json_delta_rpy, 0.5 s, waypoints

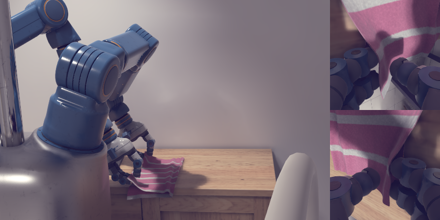R 552 -164 41, 1 -50 -86, -3 86 -50, 9, tips 0 -17 116, 15 15 117, -15 15 117. L 333 -172 41, 1 -50 -87, 3 -87 50, 9, tips 0 17 116, 15 -15 117, -15 -15 117. Camera -969 -538 496, 96 19 -19, 18 -98 -5

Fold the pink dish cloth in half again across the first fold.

{"right": {"position": {"x": 0.3, "y": 7.8, "z": 4.9}, "grip": 0.19, "thumb": {"thumb_x": 0.0, "thumb_y": -5.0, "thumb_z": 0.0}, "index": {"index_x": 0.0, "index_y": 4.7, "index_z": -0.1}, "middle": {"middle_x": -0.4, "middle_y": 5.7, "middle_z": -0.1}}, "left": {"position": {"x": 0.6, "y": 7.0, "z": 4.7}, "grip": 0.18, "thumb": {"thumb_x": 0.0, "thumb_y": 3.8, "thumb_z": 0.1}, "index": {"index_x": 0.4, "index_y": -4.5, "index_z": 0.1}, "middle": {"middle_x": 0.1, "middle_y": -4.5, "middle_z": -0.1}}}
